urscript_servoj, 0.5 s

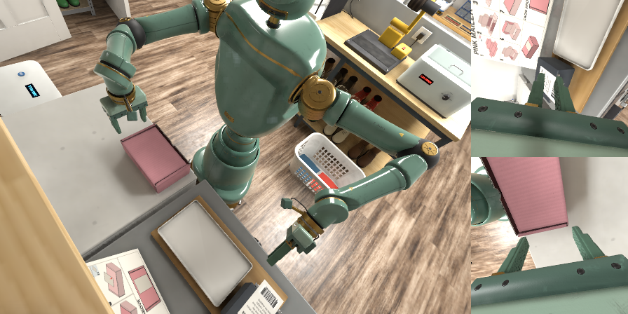R joints 85 21 -65 88 130 -140 26, 522 -98 162, 0 0 -100, 100 0 0, 75. L joints 69 108 -78 126 54 -30 -32, 451 488 167, 81 2 -59, -59 0 -81, 18. Torso joints 312. Base. Camera 671 372 785, -47 -24 -85, -72 65 22
servoj([1.4805, 0.3611, -1.1391, 1.5317, 2.2662, -2.4432, 0.4480]) # right
rq_move(81) # right
servoj([1.2014, 1.8800, -1.3585, 2.1941, 0.9458, -0.5173, -0.5670]) # left
rq_move(214) # left
set_torso([0.312])
set_base([0.000, 0.000, 0.0000])

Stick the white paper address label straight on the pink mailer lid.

servoj([1.4775, 0.3589, -1.1377, 1.5295, 2.2637, -2.4452, 0.4480]) # right
servoj([1.6153, 2.0661, -1.8599, 2.0770, 0.4417, -0.0831, -0.5219]) # left
set_base([0.000, 0.000, 0.0003])
